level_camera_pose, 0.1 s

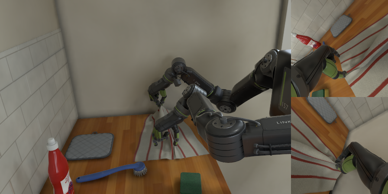R 21 499 1088, -1 98 20, -100 -1 -2, 0, tips 10 28 124, 19 38 121, 6 45 63, -10 43 56, -22 42 51. L 39 529 797, -3 100 -7, 100 3 -5, 38, tips 15 -10 125, 15 -83 125, 6 -43 74, -10 -40 66, -21 -39 60. Camera 1495, -3 39 92, 100 7 0
R505625522499598520400499498000t500500500i500500500m500500500r500500500l500500500 L510632449497600493600503495038t500500500i500500500m500500500r500500500l500500500

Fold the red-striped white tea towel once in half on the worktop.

Rt505511497i501495498 L508633449498600494600502495038l501500500
